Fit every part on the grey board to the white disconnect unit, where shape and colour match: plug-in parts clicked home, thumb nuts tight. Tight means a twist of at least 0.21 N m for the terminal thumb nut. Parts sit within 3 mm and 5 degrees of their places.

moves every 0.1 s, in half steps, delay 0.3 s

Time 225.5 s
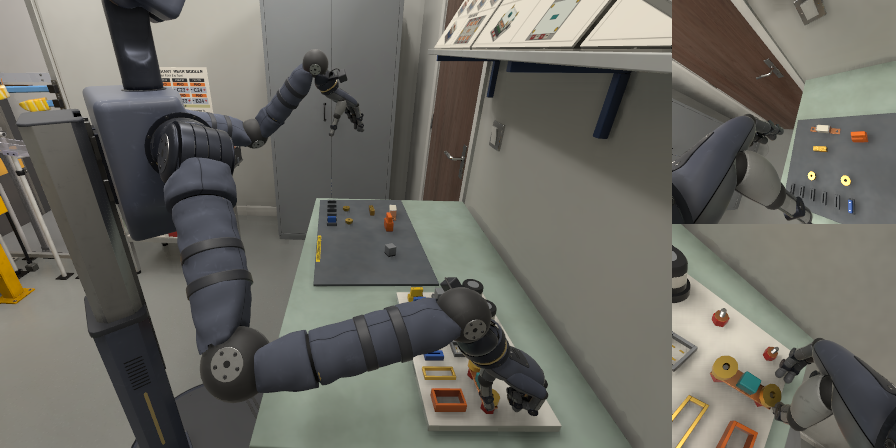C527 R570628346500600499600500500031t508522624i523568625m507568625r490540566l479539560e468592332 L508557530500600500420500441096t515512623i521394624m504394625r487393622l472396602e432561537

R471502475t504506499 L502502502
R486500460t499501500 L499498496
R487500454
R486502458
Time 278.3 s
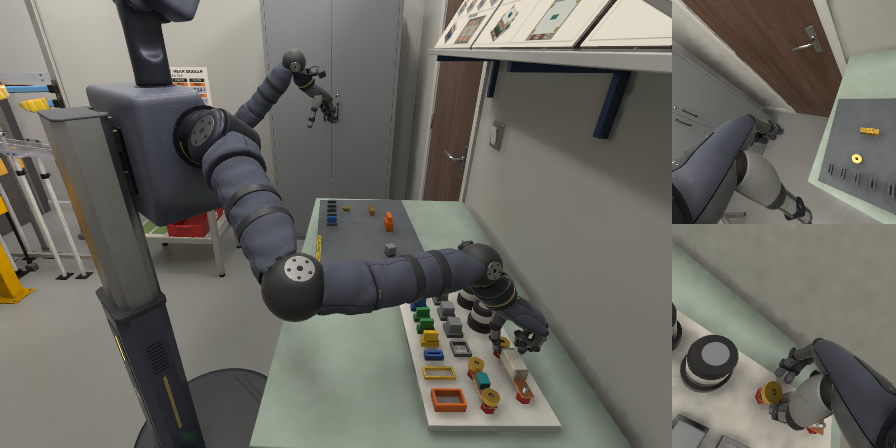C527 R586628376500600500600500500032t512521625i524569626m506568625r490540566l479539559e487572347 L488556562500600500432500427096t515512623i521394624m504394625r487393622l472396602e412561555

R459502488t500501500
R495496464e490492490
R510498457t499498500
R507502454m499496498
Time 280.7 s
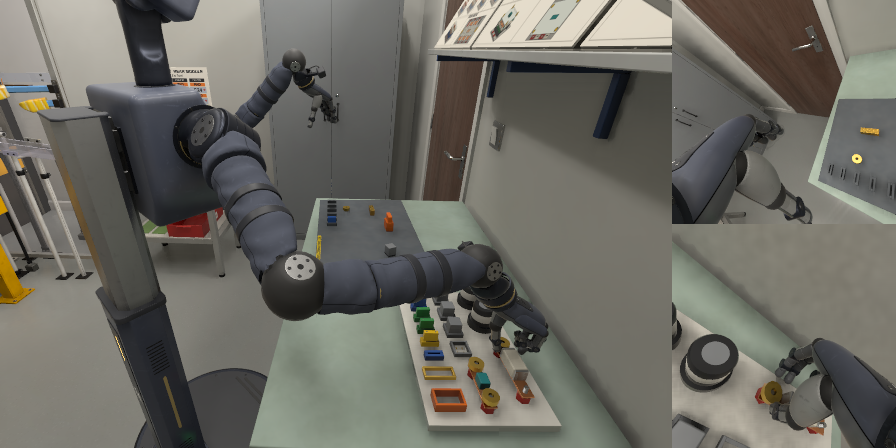C527 R586628376500600500600500500031t511522625i524569626m506568625r490540566l479539559e487571347 L488556562500600500432500427096t515512623i521394624m504394625r487393622l472396602e412561555

R459500490t500501500
R497498464t499499500
R510500455
R507502454t499499500m499496499
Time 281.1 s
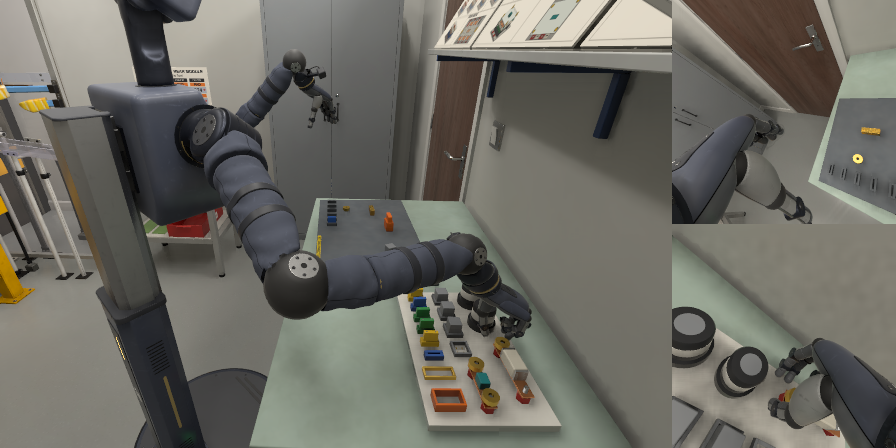C527 R582628384500600500600500500027t516526624i524569626m506569625r490540566l479539559e486572347 L488557563499600500432500427096t515512623i521394624m504394625r487393622l472396602e411561555

R523502463m499494499 L502500498
R538502476m499495499
R523498504m500499500
R500498531
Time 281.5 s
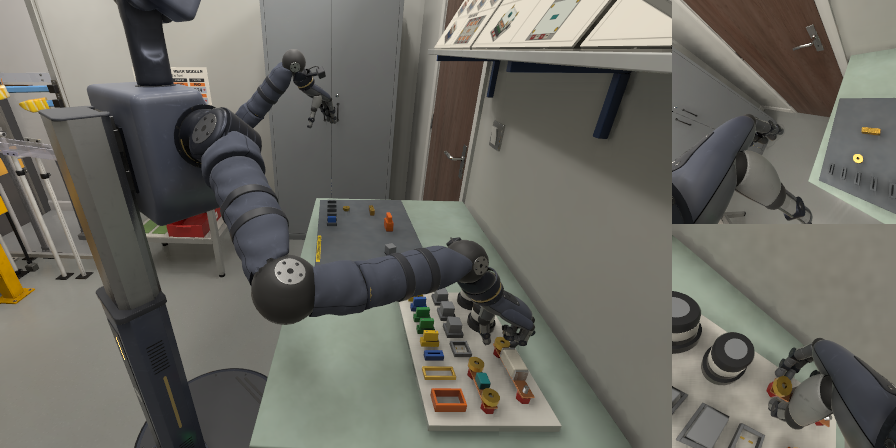C527 R583628377500600500600500501030t515526624i524570626m507572626r490540566l479539559e484572346 L488557563500600500432500427096t515512623i521394624m504394625r487393622l472396602e411561555

R505498546m500501500
R512498553t506503500m500501500e531488512 L498500502
R482498542t507508499
R447500523t504508499 L501500504
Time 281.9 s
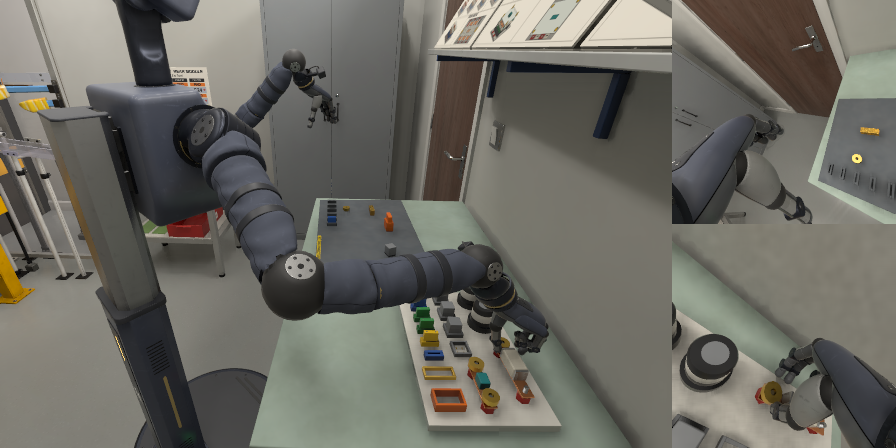C527 R586628377500600500600500500032t510521625i524569626m506568625r490540566l479539559e489571348 L488556562500600500432500427096t515512623i521394624m504394625r487393622l472396602e412561555

R459500488t500502500 L498498500
R497496464t499499500
R519498462
R520504467498496502500t499499500m499496499
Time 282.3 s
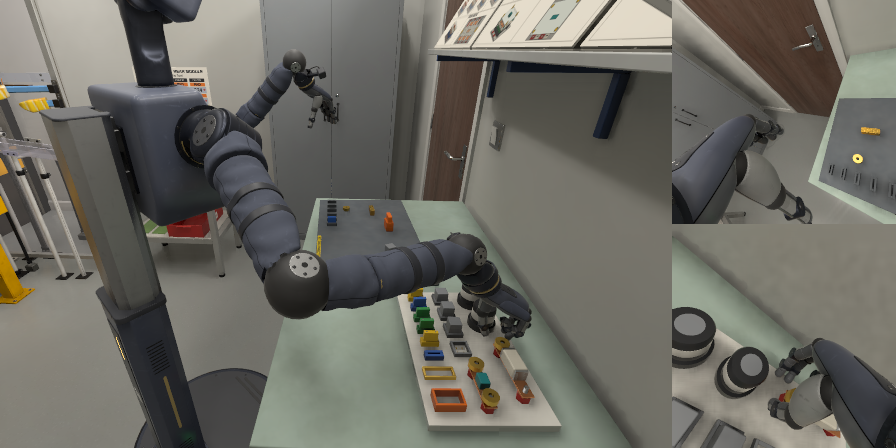C527 R582628384500600500600500500027t516526624i524569626m506569625r490540566l479539559e486572347 L488557563499600500432500427096t515512623i521394624m504394625r487393622l472396602e411561555

R510502480500470502500m499495499 L504500497
R503498493500442500500m500499500
R500498500500430498500
R500498502500428498500
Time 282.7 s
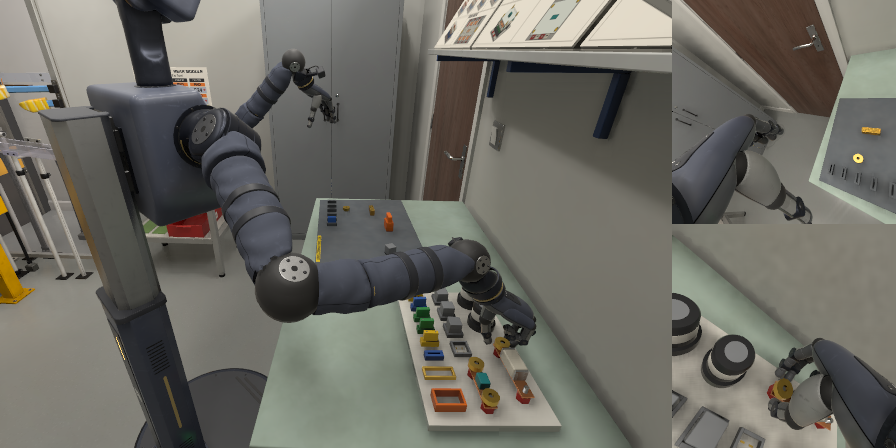C527 R584628378500600500600500502029t516525624i524569626m506570626r490540566l479539559e486571346 L488556563500600500432500427096t515512623i521394624m504394625r487393622l472396602e411561555

R502498502502450500500
R502500502502478500500 L500502502
hold
hold
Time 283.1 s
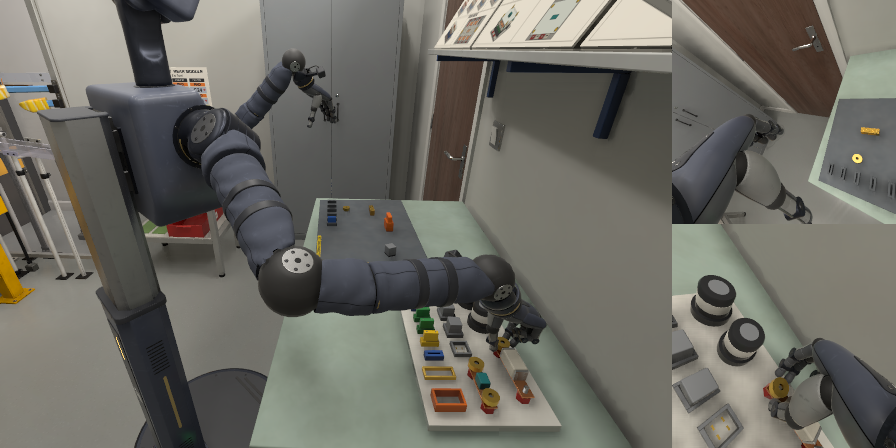C527 R584628377500600500588500548028t515525624i524569626m506568625r490540566l479539559e488568346 L488556562500600500432500427096t515512623i521394624m504394625r487393622l472396602e412561555

hold
hold
Rt500505500i500494500m500495500
hold
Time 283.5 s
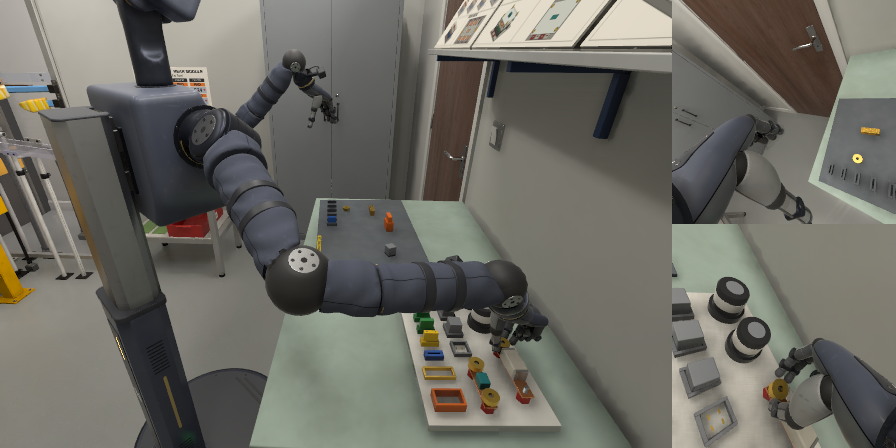C527 R584628377500600500583500556028t515525624i524569626m506568625r490540566l479539559e489569347 L488556562500600500432500427096t515512623i521394624m504394625r487393622l472396602e412561555

Ri500494500m500494500
Rt500499500i500498500m500494500
Rt501509498i499494498m500495498r500500499
R498500500t502523493i498488496m499490495r500500497l500500498
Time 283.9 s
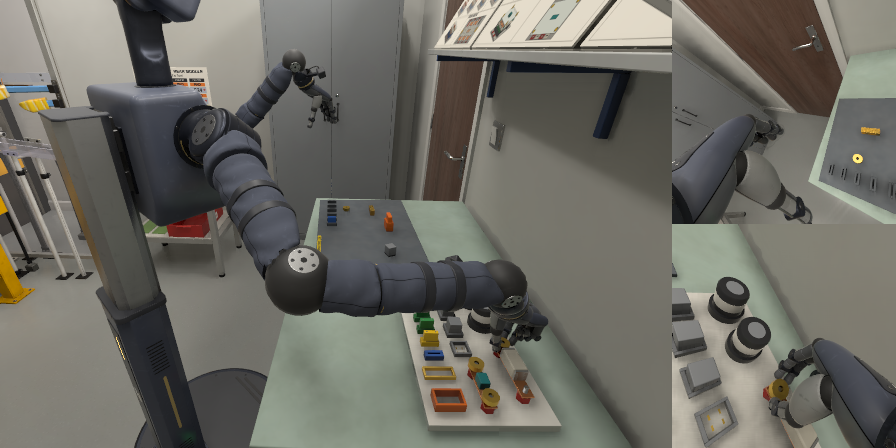C527 R584628377500600500583500556023t515527625i524565626m506565626r490540566l479539559e489569347 L488557562500600500432500427096t515512623i521394624m504394625r487393622l472396602e412561555

Rt503527490i498487495m499490494l501500497
Rt503527491i498487496m500489495r500500497
R500498500500504500500t503526491i497486496m500488495r500500497l501501497
R500498500500512500500r500500497
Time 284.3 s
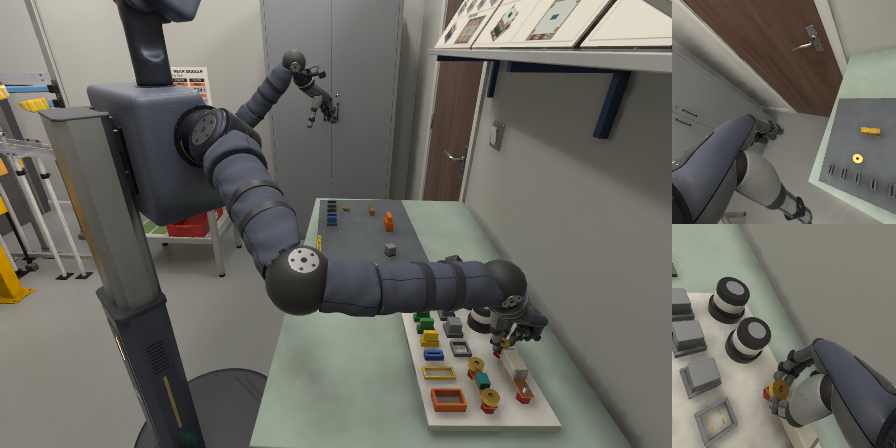C527 R584628377500600500583500556019t515529624i524563625m506562625r490540565l479539558e489569347 L488557562500600500432500427096t515512623i521394624m504394625r487393622l472396602e412561555

R500498500500520500500t503527490i497486495m499487494r500500497l500500498
R500500500500528500500i497485495r500500497l500500498
R500500500500530500500t505528489i497485494m500486494l500500498
R500500498498524500500t505529489r500501497l500501498
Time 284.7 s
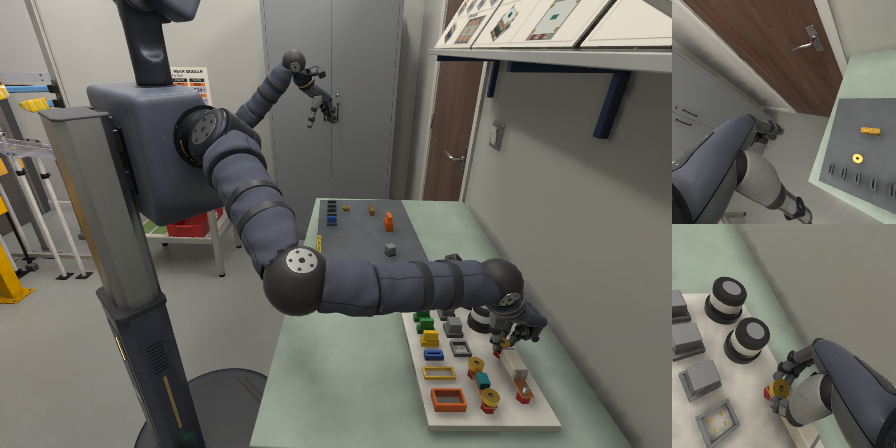C527 R584628377500600500586500551018t514529624i524562626m506563625r490540561l479540555e488569346 L488557562500600500432500427096t515512623i521394624m504394625r487393622l472396602e412561555

R500500498498520500500t506530488i497485494
R500500498500518500500t506533486i496483493m499484492l500501499e499492496
R500500498500518500500t507534485i496482493m499483492r499501499l500501499
R500500498500518500500
